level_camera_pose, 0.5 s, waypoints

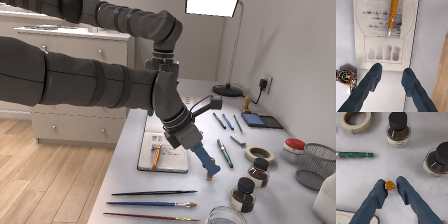R 136 353 501, 58 80 16, 26 0 -97, 17. L -4 299 698, 0 100 1, -100 0 9, 36. Camera 400, 3 39 92, 100 -8 0
R534588375558580516526500403017 L499575425500600501400500509036

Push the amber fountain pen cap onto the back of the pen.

R527558364545576547522542412007 L500579397
